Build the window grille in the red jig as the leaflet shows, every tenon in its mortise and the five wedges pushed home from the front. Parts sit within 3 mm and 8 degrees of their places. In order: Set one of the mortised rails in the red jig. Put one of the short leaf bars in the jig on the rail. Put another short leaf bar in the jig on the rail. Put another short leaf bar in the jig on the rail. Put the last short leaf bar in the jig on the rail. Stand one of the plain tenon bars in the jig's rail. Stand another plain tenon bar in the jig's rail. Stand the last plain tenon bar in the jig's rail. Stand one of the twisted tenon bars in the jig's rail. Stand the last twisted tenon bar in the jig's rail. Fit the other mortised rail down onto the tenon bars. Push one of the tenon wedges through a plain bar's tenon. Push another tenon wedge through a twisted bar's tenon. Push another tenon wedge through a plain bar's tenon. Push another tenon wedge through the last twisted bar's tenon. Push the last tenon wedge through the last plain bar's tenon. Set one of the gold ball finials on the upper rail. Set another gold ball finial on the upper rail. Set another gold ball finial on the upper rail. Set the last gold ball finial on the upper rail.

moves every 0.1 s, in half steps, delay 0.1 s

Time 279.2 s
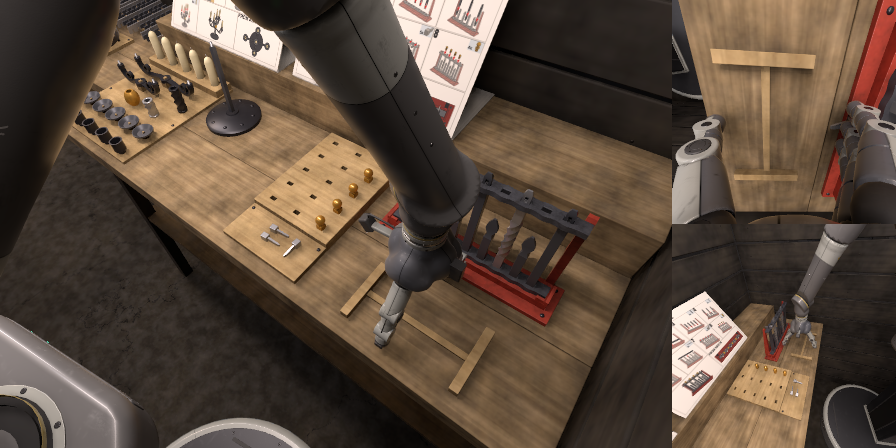C552 R524658334501600501563498578152t500408676i530591678m500590679r470591678e476505312

R502494509m500497501
R505496516m500504498
R505498516m500506497
R505498516
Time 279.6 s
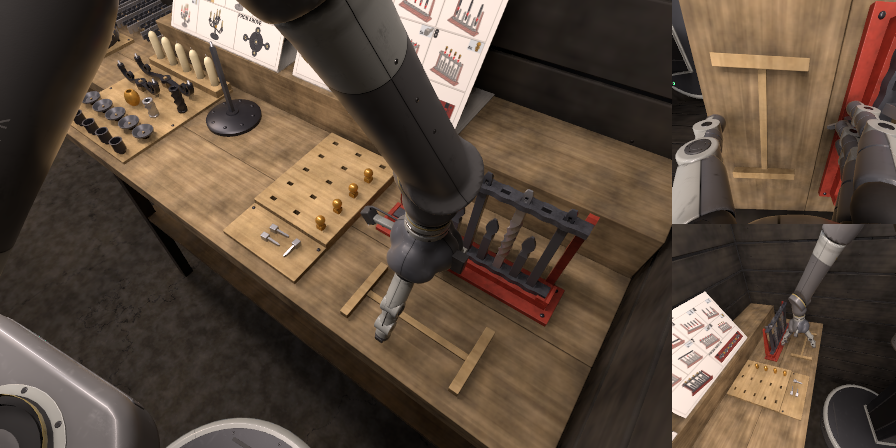C552 R525656336500600499563501578152t500408676i530591678m500584681r470591678e475506314

Rm500504498
hold
Rm500501500
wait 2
R500502500
R500504500
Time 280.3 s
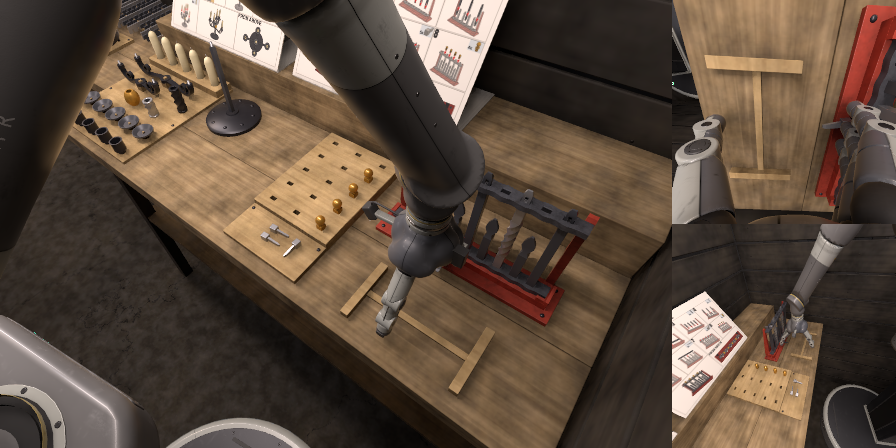C552 R525656338500600499563501578152t500408676i530591678m500591678r470591678e475507315

R500504500
R500504500
R500506500
R500508500
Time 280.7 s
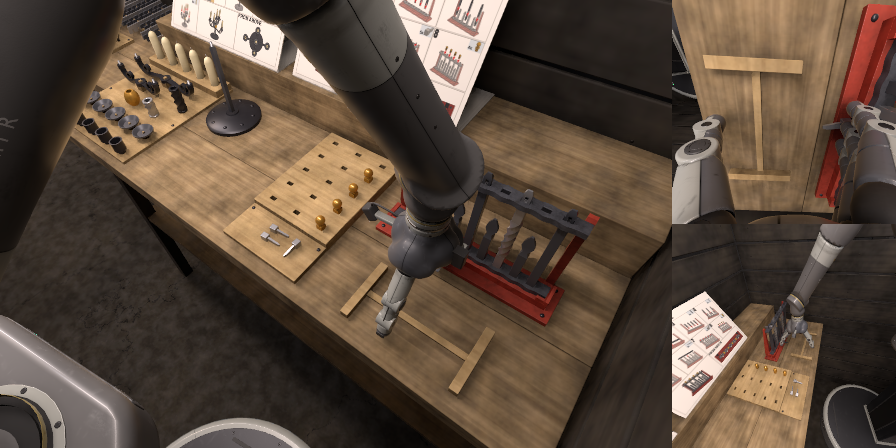C552 R525657338500600499563501578152t500408676i530591678m500591678r470591678e475507315

R500500500
hold
hold
hold
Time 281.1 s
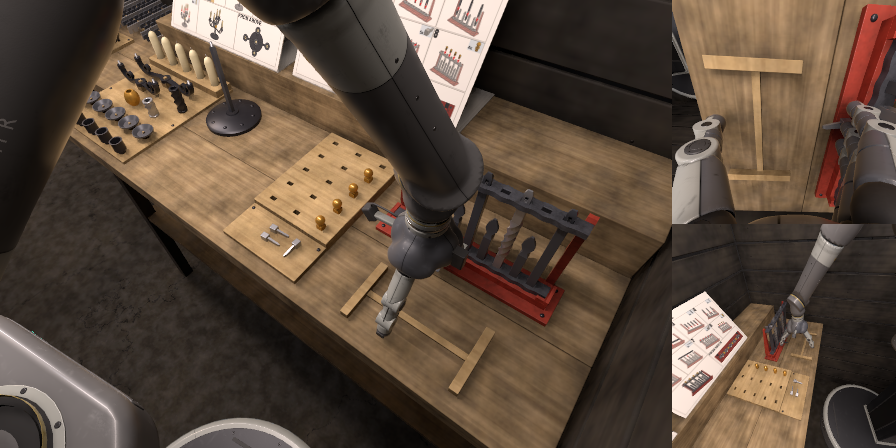C552 R525657338500600500563500578152t500408676i530591678m500591678r470591678e475507315

hold
Rm500499500
hold
R499502498
R499502496
R498502494
R497502492m500498501
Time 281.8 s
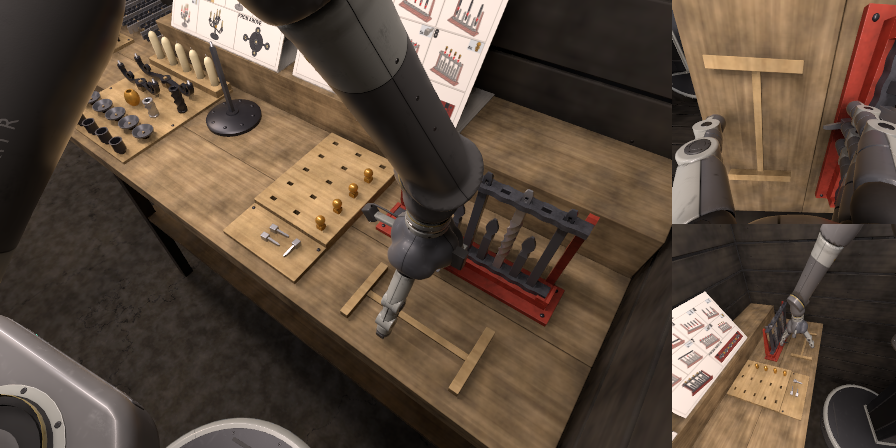C552 R525657338500600500563500578152t500408676i530591678m500592677r470591678e475507315

R497502492
R497502492
R497498492m500496502
R497490492
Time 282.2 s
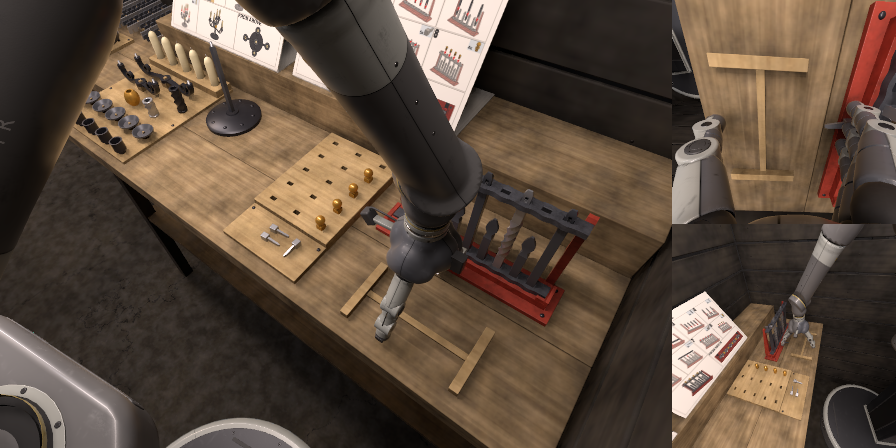C552 R525657337500600500563500578152t500408676i530591678m500593677r470591678e475506314

R495482491m500496502
R493478488m500499500
R488480484m500501499
R485484481m500502499
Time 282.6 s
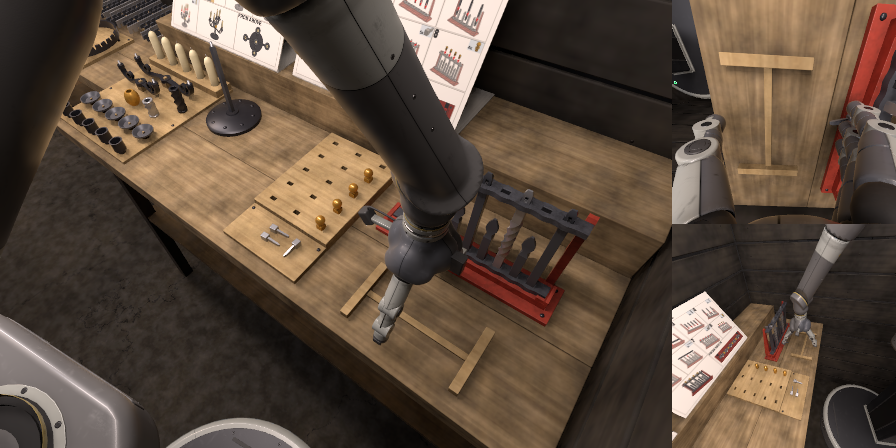C552 R524655335500600499563501578152t500408675i530591678m500589679r470591678e474503312

R487488483
R493492488
hold
R500500500
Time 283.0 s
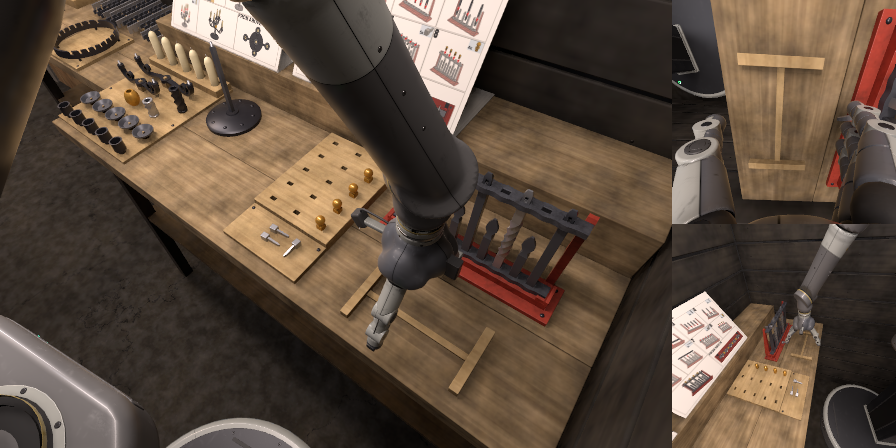C552 R521651331500600499563501578152t500408675i530591678m500590678r470591678e472500310

hold
hold
hold
Ri500505498r500506498
Ri500515493r500516492
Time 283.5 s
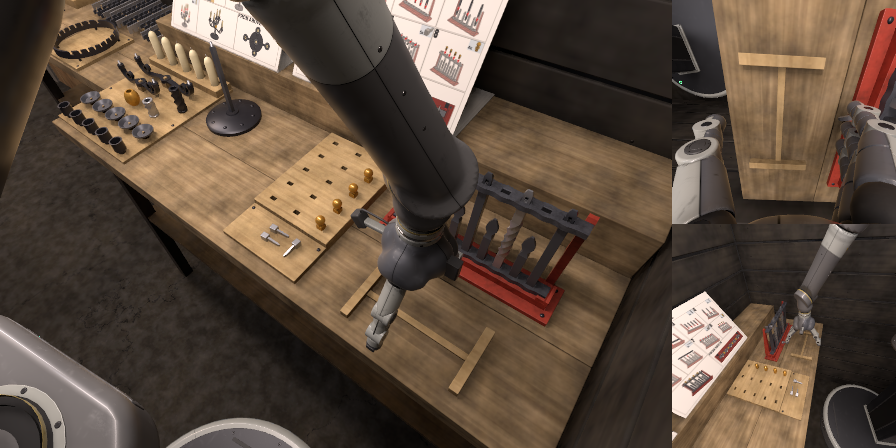C552 R521651331500600499563501578152t500408676i530591678m500591678r470591678e472500310

Ri500522488r500522488
Ri500519489r500528482
Ri500516489r500519487
Ri500514489r500513490
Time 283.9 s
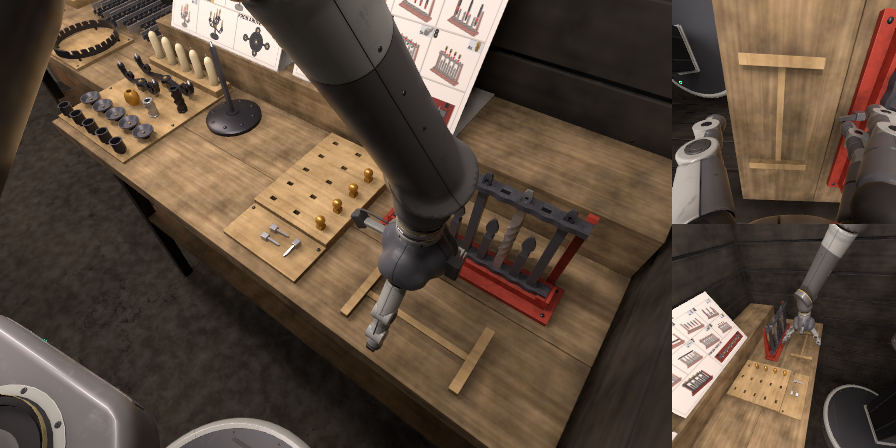C552 R521651331500600499563501578152t500408675i530612667m500591678r470617663e472500310

hold
hold
R501498502499484498500t500505500m500495500
R504498502498466497500t500513500m500488500
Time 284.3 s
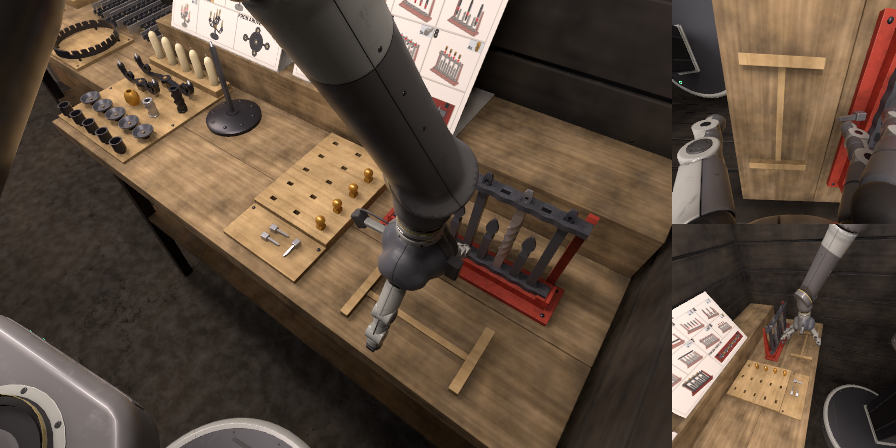C552 R521651331500600499562501579152t500408675i530623658m500590678r470624657e472500310

R506496505498456497500i500501499m500488500
R506496508499450496500t500511500m500489500
R508498507499448496500t500508500m500489500
R506498505499446496500t500507500m500489500
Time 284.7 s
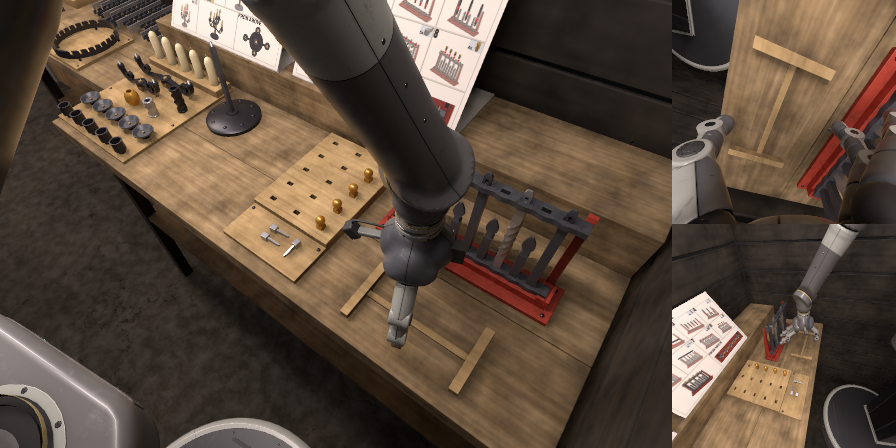C552 R522650332503600498535501594134t500420676i530624657m500577678r470625657e472499308

R508498507501448494500t500506500m500489500
R508498507502448496500t500506500m500489500
R506498505502448496500t500507500m500489500
R508498507502448496500t500508500m500489500
